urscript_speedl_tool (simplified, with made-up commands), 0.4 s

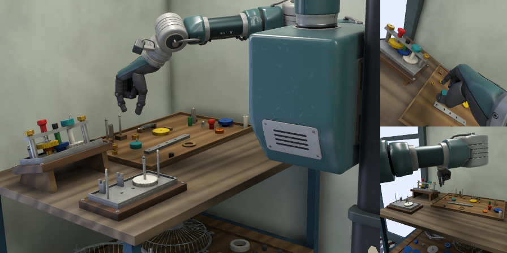R -158 379 1527, -6 100 -2, -84 -4 54, 16, tips 15 25 125, 15 68 126, 7 43 75, -10 40 66, -21 39 60. Camera 518, -1 27 96, 100 3 0

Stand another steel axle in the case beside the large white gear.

speedl(in_tool([-0.095, 0.165, 0.016, -0.09, -0.13, 0.26]), a=5)
rq_move(213)
set_thumb([0.000, 0.000, 0.000])
set_index([0.000, 0.000, 0.000])
set_middle([0.000, 0.000, 0.000])
set_ring([0.000, 0.000, 0.000])
set_little([0.000, 0.000, 0.000])
